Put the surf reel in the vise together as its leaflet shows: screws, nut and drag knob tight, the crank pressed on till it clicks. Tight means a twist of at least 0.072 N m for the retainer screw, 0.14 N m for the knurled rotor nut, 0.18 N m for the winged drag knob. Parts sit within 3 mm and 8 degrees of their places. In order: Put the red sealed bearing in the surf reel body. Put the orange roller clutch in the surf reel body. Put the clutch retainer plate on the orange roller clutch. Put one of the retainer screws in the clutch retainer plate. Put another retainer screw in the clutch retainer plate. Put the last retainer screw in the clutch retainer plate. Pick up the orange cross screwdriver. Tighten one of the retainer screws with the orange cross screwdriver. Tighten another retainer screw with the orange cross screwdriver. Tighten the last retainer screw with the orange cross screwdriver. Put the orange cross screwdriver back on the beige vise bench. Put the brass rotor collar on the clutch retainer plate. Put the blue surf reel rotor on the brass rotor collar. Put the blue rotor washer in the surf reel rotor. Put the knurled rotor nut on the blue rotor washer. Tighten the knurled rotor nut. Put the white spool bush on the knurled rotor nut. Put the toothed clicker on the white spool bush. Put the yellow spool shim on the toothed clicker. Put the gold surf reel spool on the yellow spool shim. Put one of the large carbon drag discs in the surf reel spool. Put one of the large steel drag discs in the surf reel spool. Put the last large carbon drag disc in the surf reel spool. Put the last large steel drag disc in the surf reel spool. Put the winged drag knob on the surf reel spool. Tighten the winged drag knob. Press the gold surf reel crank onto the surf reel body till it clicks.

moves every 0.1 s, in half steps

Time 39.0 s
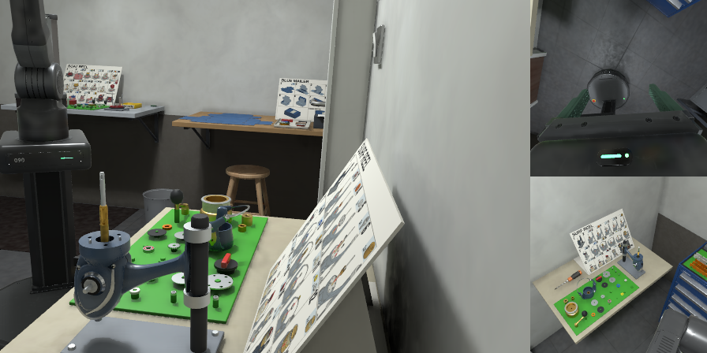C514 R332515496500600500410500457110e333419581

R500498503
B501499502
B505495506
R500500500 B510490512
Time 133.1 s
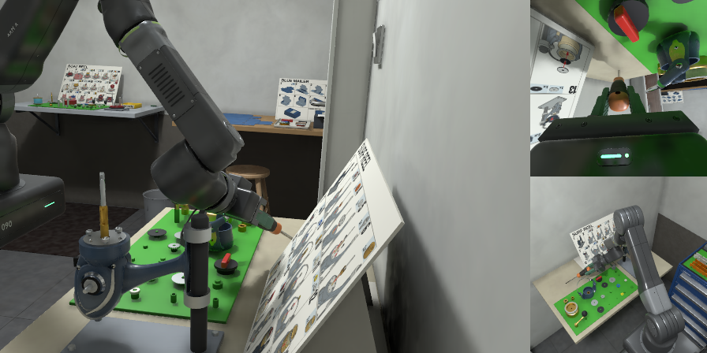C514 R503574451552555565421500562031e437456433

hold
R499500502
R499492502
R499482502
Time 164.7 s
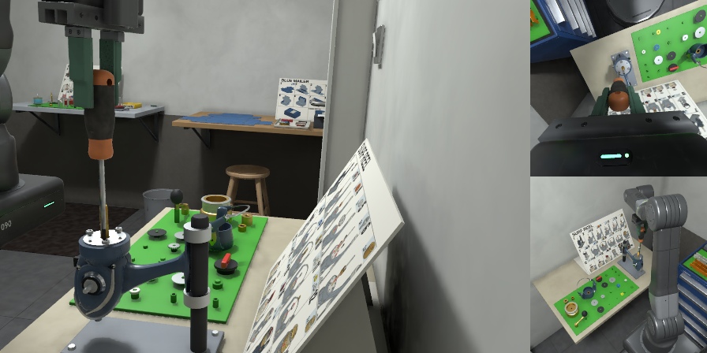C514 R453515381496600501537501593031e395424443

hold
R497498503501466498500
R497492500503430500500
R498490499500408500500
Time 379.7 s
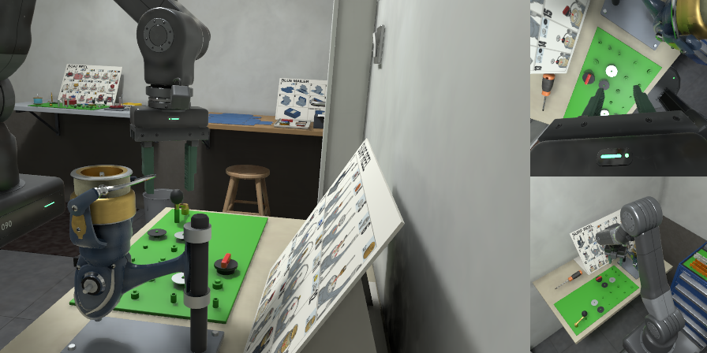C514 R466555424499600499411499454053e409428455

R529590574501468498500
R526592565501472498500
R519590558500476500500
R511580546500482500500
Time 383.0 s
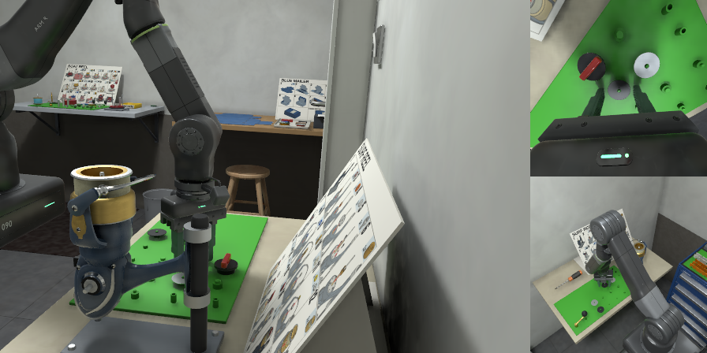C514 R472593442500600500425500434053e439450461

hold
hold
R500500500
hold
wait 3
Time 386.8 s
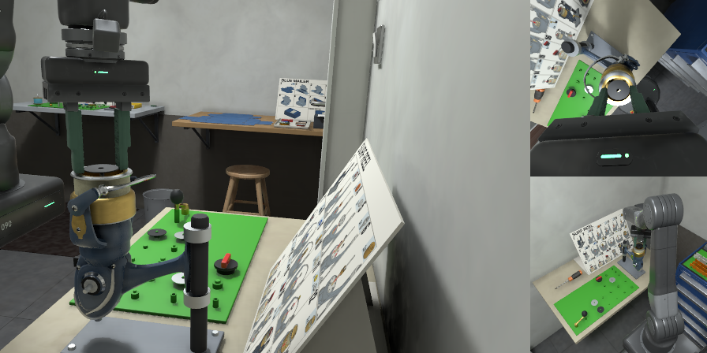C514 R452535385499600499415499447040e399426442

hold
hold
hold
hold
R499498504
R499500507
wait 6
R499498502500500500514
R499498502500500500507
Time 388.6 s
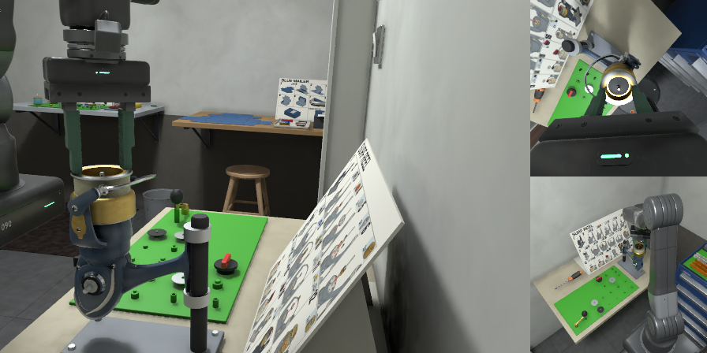C514 R452535385499600500415499447047e399426442

hold
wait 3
R500474506
R507454516498500499506
R520462551
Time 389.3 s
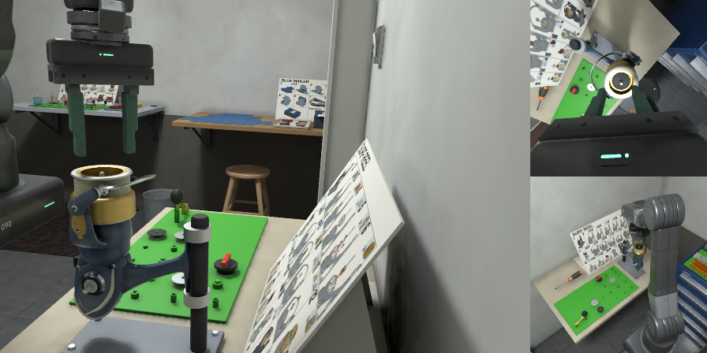C514 R453530388500600499415499447047e397424444

R534486584
R539516599
R539540599
R543558597
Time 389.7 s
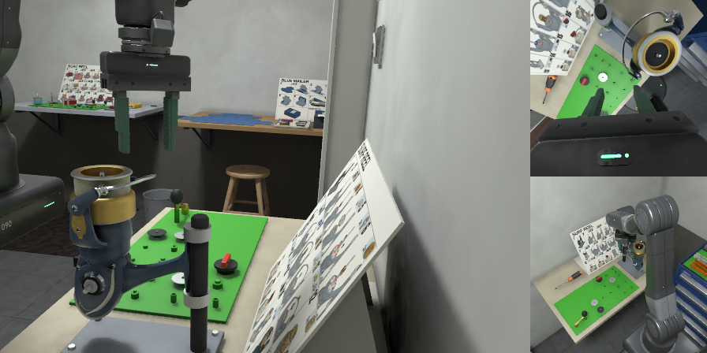C514 R462535409500600499415499447053e398423452

R544568593501500498500
R538584582
R526598565
R514612539
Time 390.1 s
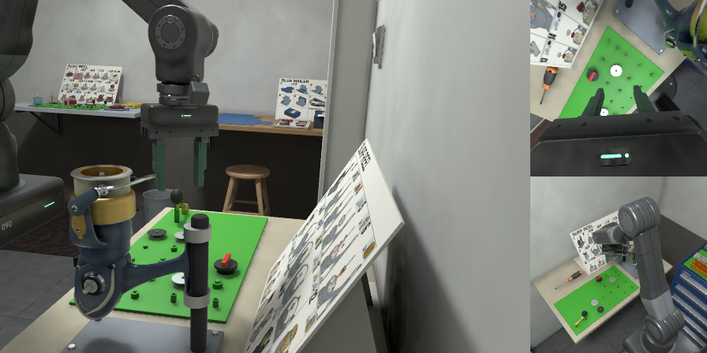C514 R470554425500600499415499447053e410428456

R505618515
R499612502
R496598499
R494578500
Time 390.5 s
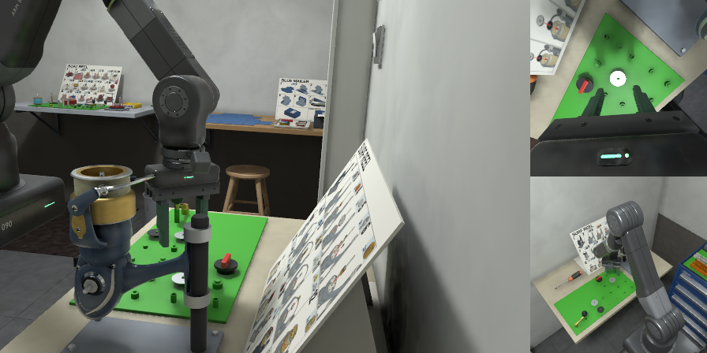C514 R470578426500600499415499447053e426439453

R496558502
R497536503
R497518503
R497508503
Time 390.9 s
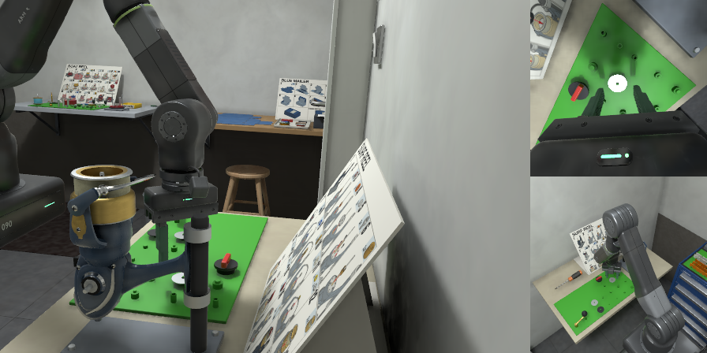C514 R469585426500600499415500447053e432445452

R499504502
hold
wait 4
R500498500
hold
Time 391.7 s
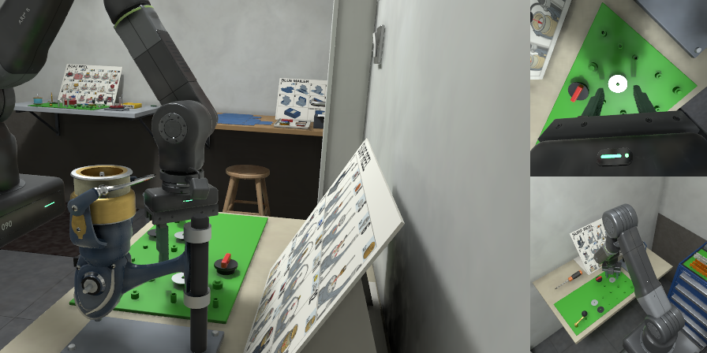C514 R470585426500600499415500447053e433445452

hold
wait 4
R500510500
R503520500
R503522500
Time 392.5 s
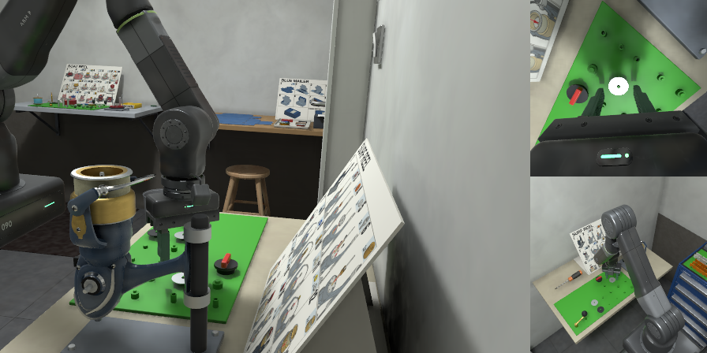C514 R470588426500600499415500447053e435447451

R500520500
R497518500
R497516500
R500510500
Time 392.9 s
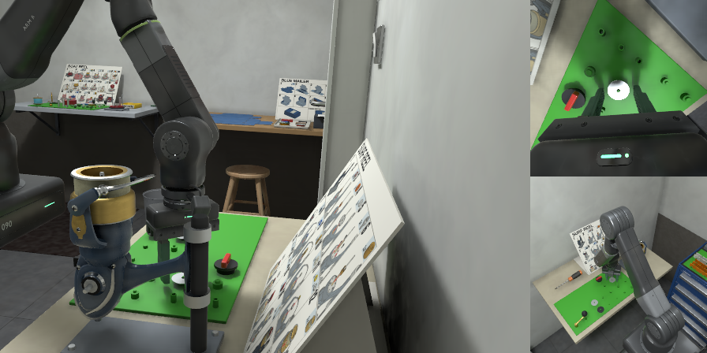C514 R470592426500600499415500447053e437450451

R502504501
R500502500
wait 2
R499498502500500500482
hold
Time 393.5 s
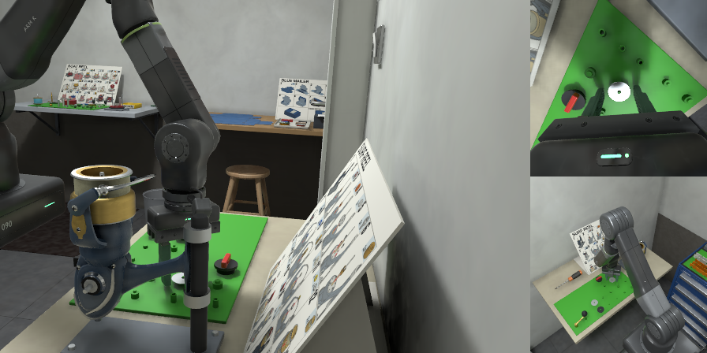C514 R470593426500600499415500447053e438451450

hold
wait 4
R499500502500500500494
hold
hold
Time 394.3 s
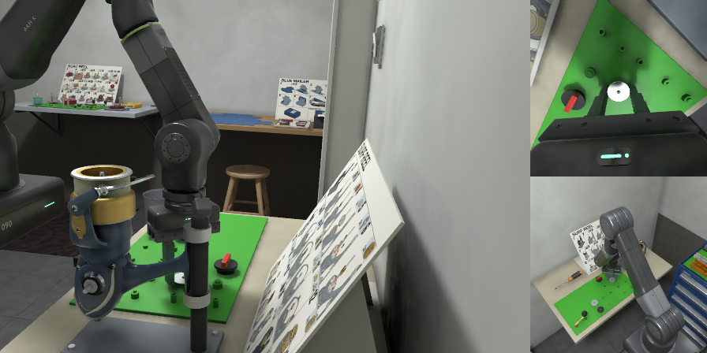C514 R470593426500600499415499447040e438451450

R500482500
R500460500
R500432503
R496412505
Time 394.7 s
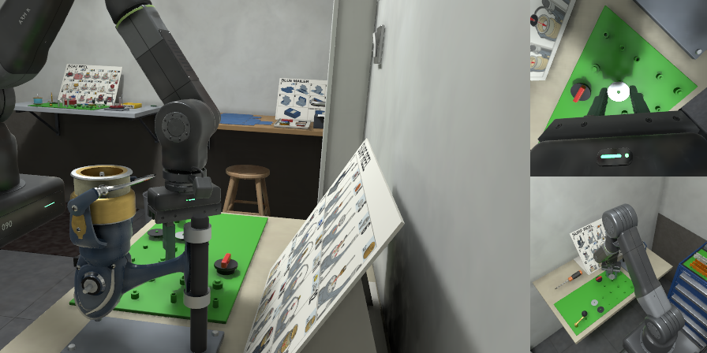C514 R471582426500600499415500447040e433445452

R494394500
R491384492
R484386473
R476392454
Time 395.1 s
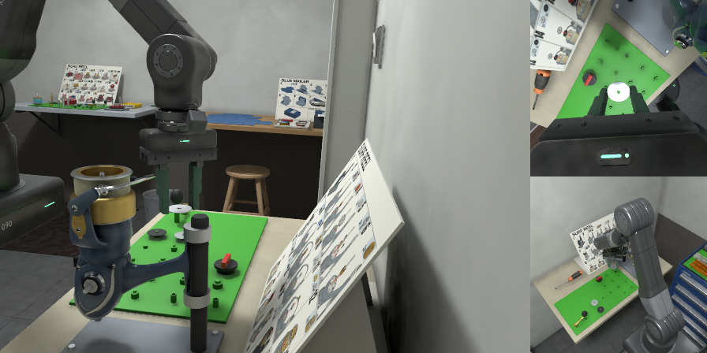C514 R468558422500600499415500447040e416432454

R471400441
R471402436
R468404433
R466406432
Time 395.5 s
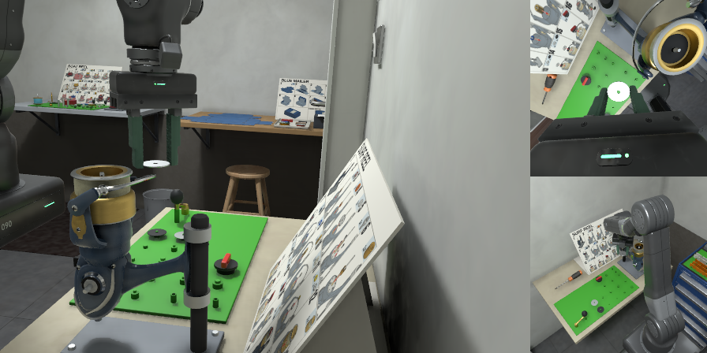C514 R462537408500600499415500447040e401425452

R466416423
R464434416
R464474416500500500500
R468514423
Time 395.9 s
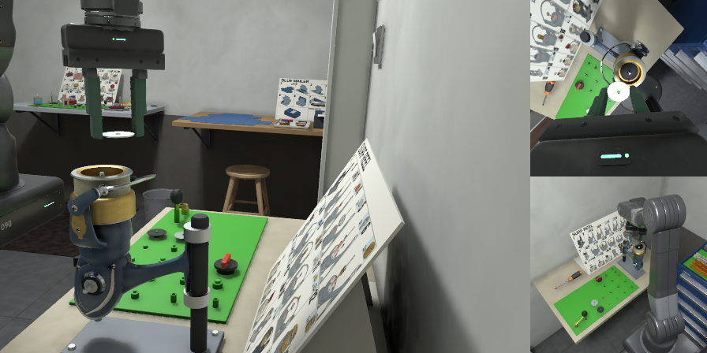C514 R454527390500600500415500447040e395423448

R479540448
R488544477
R494532495
R497516500
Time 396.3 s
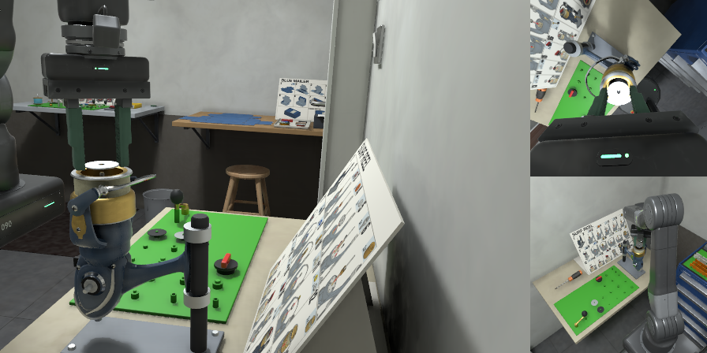C514 R452535385500600500415500447040e398426442

R499506502
R500502503
hold
R499500502
hold
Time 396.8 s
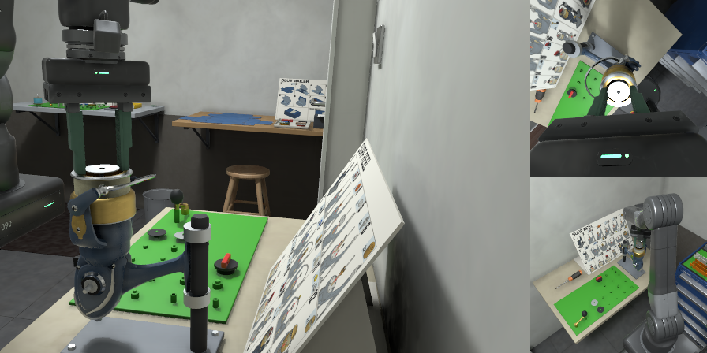C514 R452536385500600500415500447040e399426442

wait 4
R499498502500500500514
R499498502500500500507
hold
hold
hold
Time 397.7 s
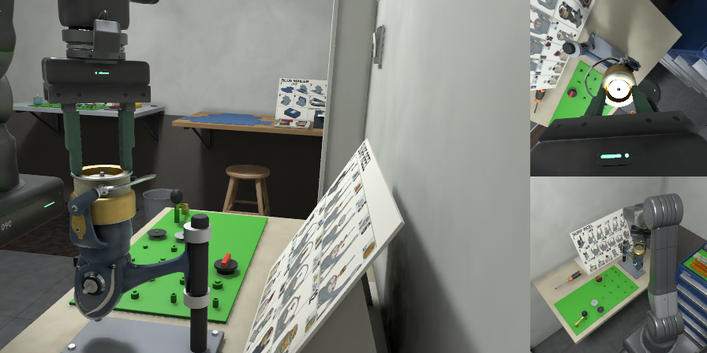C514 R452536385500600500415500447047e399426441

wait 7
R499498504
hold
hold
hold
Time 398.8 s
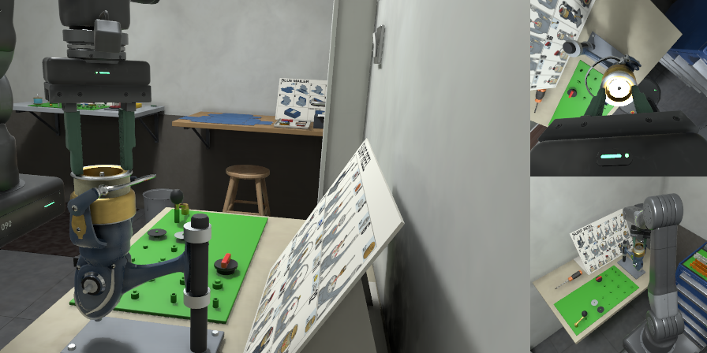C514 R452535385500600500415500447047e399426442

R497476503
R497456510
R494464547500498500500
R493490589500494500506
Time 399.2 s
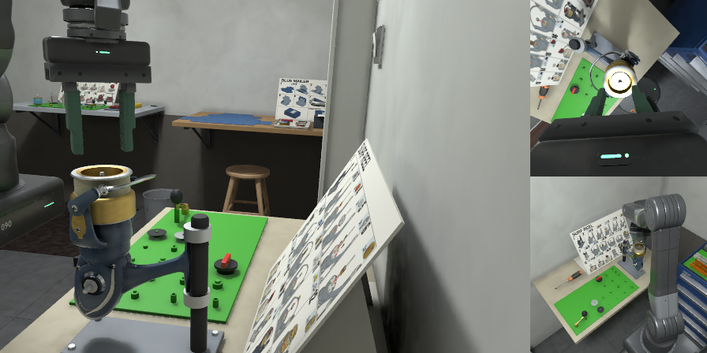C514 R452530389500600500415500447047e395424446

R495514614500494500500
R497532618500494500500
R495548614500494500500
R493558607500494500500
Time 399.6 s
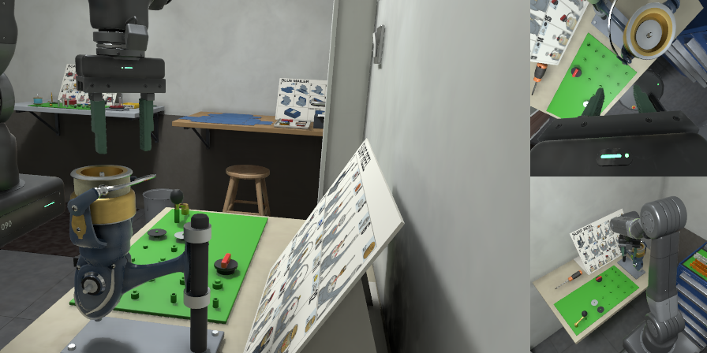C514 R451536413500600499418499443053e391420456

R491564603500494500500
R491568600501494498500
R490568602503494500500
R491568603503494500500
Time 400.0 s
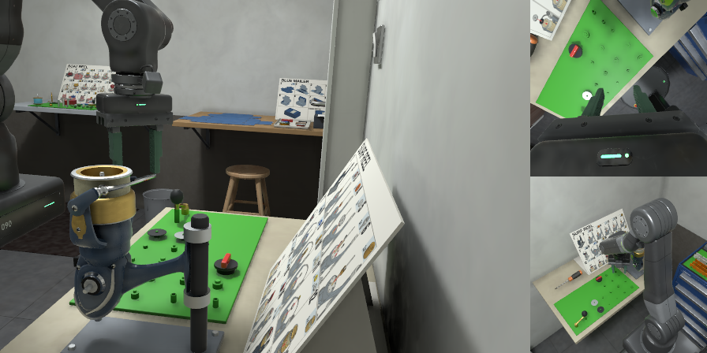C514 R449551436500600499421499439053e396421462

R494572605
R495572604500496500500
R495570604500494500500
R494566603501494498500
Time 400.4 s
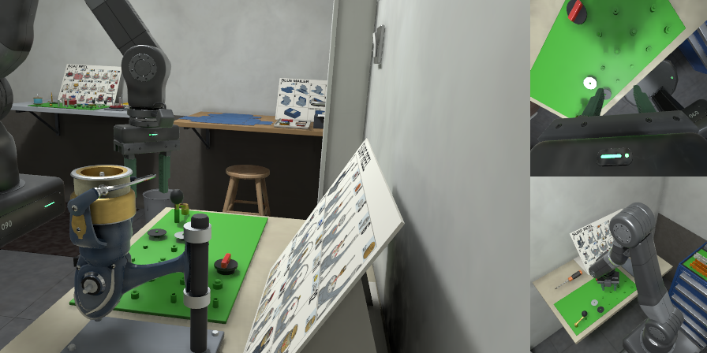C514 R448566458500600499423499436053e407426472

R496562591501494498500
R497558574
R498554551503498500500
R498550530503498500500
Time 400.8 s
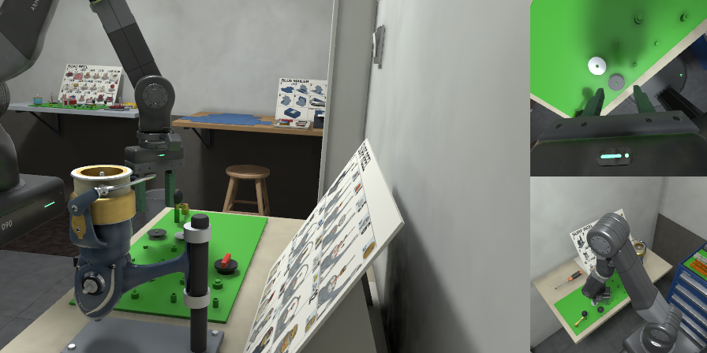C514 R448579475500600499425499434053e418433484

R498536512
R497520503
R498510499
R497506497
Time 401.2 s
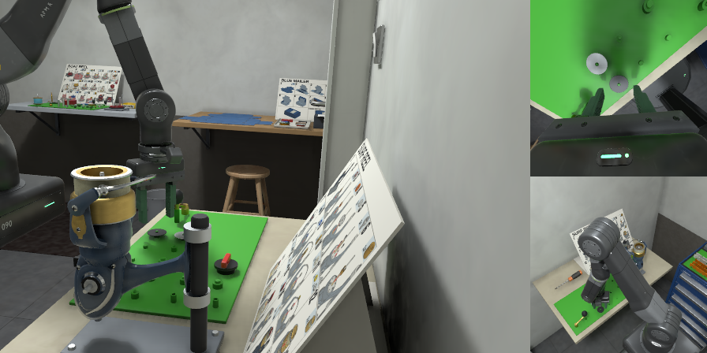C514 R447585476500600499425500434053e423437487

hold
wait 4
R498500499
R498500496
hold
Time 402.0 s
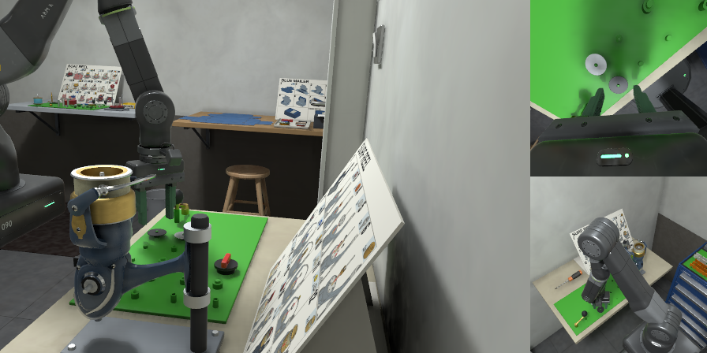C514 R447585476500600500425500434053e424438486

R498498499
hold
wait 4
R497510500
R497520500
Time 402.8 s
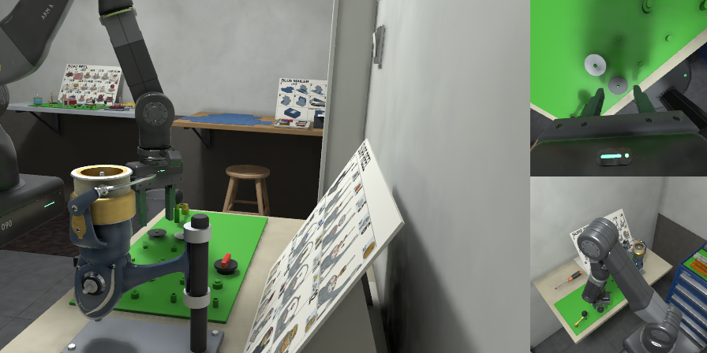C514 R447587476500600500425500434053e425438487

R499524502
R500524503
R499520502
R497514500
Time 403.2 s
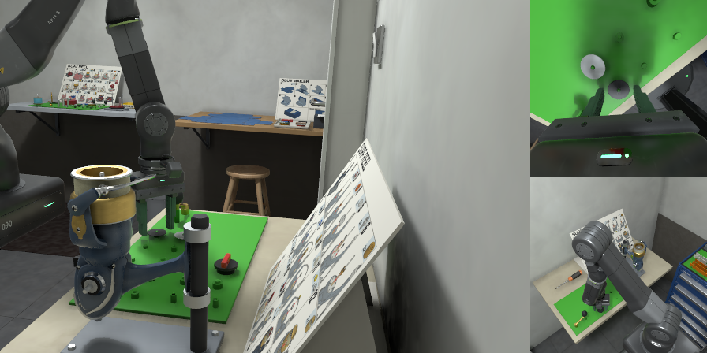C514 R447592476500600500425500434053e430443488

R498508499
R498504499
hold
R499500502
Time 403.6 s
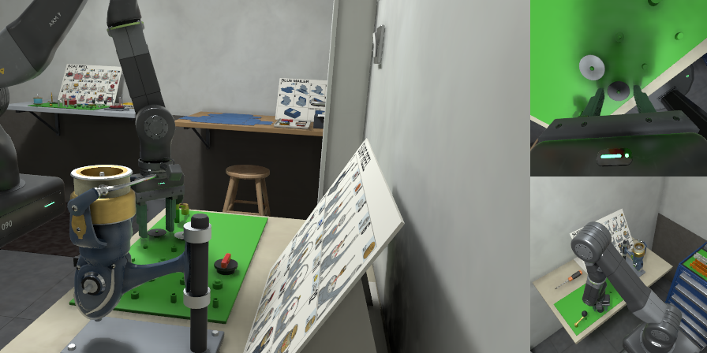C514 R447593476500600500425500434053e431444489

R499500502500500500482
hold
R498498499
hold
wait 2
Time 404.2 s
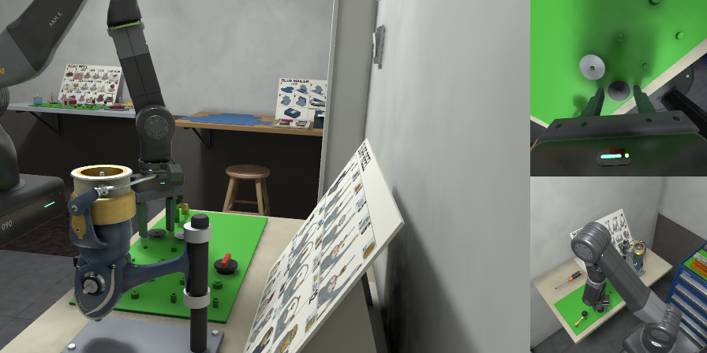C514 R447593476500600500425500434043e431444489

hold
hold
hold
R498498499500500500494
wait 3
R498482499
R498462493
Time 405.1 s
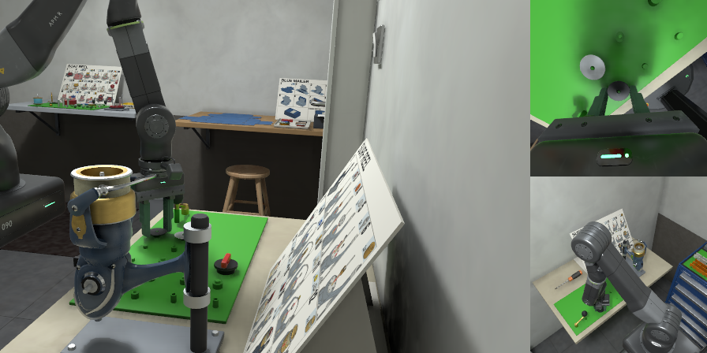C514 R447591476500600499425499434040e430443488

R499442473
R500428450500502500500
R500420429500504500500
R502416418500506500500
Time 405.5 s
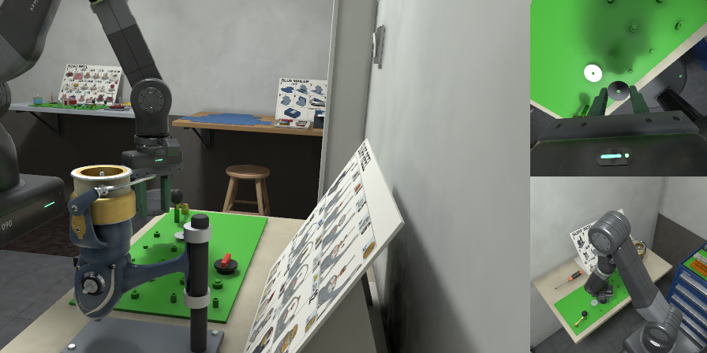C514 R448577467500600500424500435040e417432478

R503414410500506500500
R503414408497504500500
R503416408497504500500
R503418410499506502500
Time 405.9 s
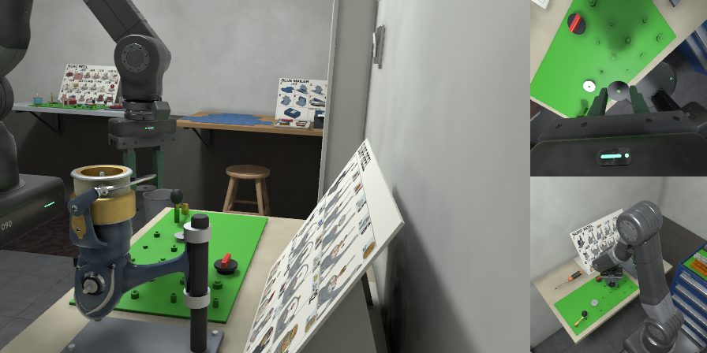C514 R449558447501600500422500437040e400423466

R503418410499506502500
R504418412497504500500
R508420410497504500500
R508424407499506502500
